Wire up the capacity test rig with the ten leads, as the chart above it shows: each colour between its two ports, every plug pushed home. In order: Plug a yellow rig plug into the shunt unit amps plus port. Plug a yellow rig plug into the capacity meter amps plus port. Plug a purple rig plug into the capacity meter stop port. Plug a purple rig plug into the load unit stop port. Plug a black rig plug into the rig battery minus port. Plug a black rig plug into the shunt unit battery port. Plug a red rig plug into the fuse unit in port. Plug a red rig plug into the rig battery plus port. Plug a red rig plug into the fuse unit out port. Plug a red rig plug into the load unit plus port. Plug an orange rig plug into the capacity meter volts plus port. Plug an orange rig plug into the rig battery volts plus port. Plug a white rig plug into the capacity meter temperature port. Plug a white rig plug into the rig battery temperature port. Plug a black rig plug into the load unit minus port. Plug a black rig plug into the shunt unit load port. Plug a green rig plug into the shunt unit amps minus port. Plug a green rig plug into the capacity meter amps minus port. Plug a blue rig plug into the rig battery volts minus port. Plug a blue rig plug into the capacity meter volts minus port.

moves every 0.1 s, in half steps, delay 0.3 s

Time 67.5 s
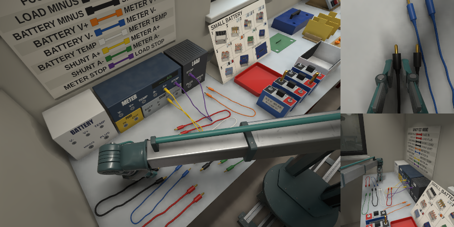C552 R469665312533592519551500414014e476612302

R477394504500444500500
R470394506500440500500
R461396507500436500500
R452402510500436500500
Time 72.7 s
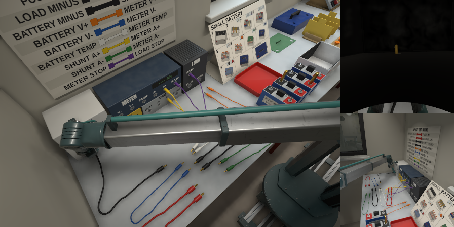C552 R410662332477594527577501563014e448608318

hold
hold
R500500500500500500500 B500500500
hold
hold
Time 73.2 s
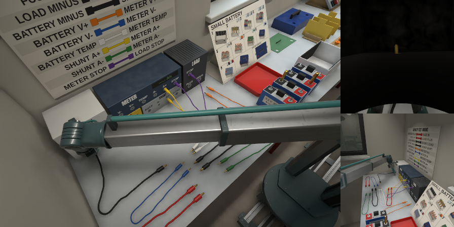C552 R410662332477593527577501563014e448608317

hold
R500500500
hold
hold
hold
R500500500500500500515
R500500500500500500511
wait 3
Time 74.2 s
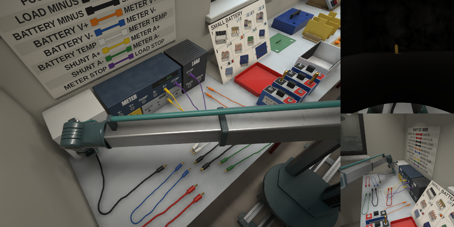C552 R410662332477593527577501563014e448608317

hold
R501494498
R508474490
R518452481502502501500
R534440472502514501500
R551442466501530498500
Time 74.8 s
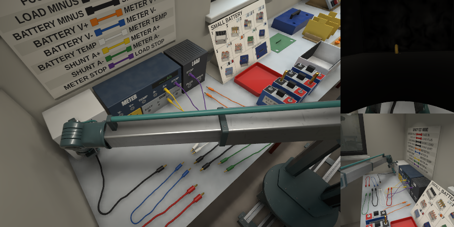C552 R410662331477593527577501563025e448608317

R565452462501550498500
R577460458501564498500
R588468454501574498500
R597474453501578498500
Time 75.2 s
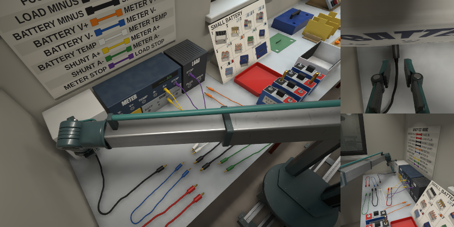C552 R414655328478593529581501559025e451601313

R603482453501582498500
R609488453501582498500
R610490451501584496500
R609494453501584496500
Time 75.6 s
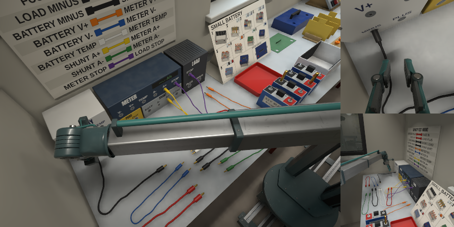C552 R426649322490593534596500528025e457596305

R608494451501584496500
R608496451501584498500
R609496455501584498500
R607498459501582498500
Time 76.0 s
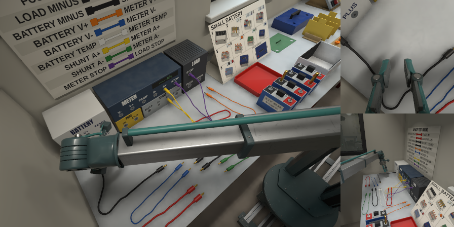C552 R442648315506593535599499484025e464595298

R601502465501580498500
R591502468501576496500
R580502474499568497500
R565500481499556497500
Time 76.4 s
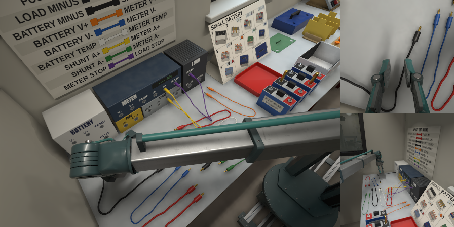C552 R458647308521593530583499444025e472594294

R543500488499538497500
R524498494
hold
hold
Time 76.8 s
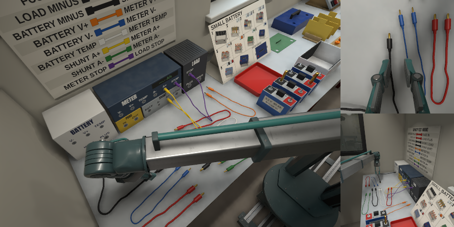C552 R471647304532593520557498418025e479595295

hold
R501504503
R499524515502496501500
R500548530502492501500
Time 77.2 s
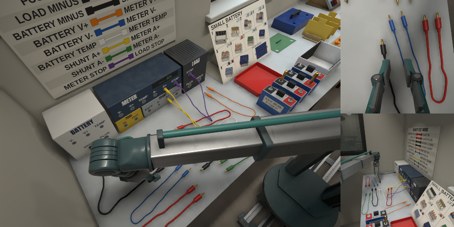C552 R474647303534593517549498413025e481595296

R501574543502488501500
R503590550502486501500
R505586549502486501500
R505572543499488502500
